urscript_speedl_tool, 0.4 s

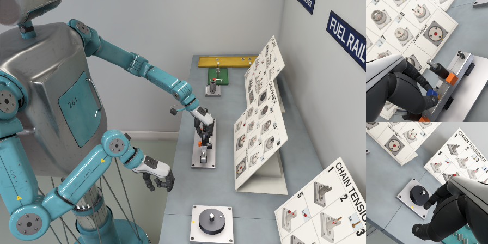R -110 682 596, 0 100 0, 99 0 -12, 22, tips 15 21 124, 15 73 125, 6 43 74. L 49 769 958, -1 100 1, -91 -1 42, 2, tips 15 -35 124, 16 -59 125, 6 -44 68. Base. Camera 1704, -3 58 81, 100 6 0

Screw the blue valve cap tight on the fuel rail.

speedl(in_tool([0.000, 0.000, 0.000, 0.00, 0.00, 0.00]), a=5) # right
rq_move(197) # right
set_thumb([0.000, 0.000, 0.000]) # right
set_index([0.000, 0.000, 0.000]) # right
set_middle([0.000, 0.000, 0.000]) # right
speedl(in_tool([-0.002, 0.000, 0.002, 0.01, -0.01, 1.45]), a=5) # left
rq_move(255) # left
set_thumb([-0.001, 0.002, 0.003]) # left
set_index([0.000, 0.000, 0.000]) # left
set_middle([0.000, 0.000, -0.007]) # left
set_base([0.000, 0.000, 0.000])
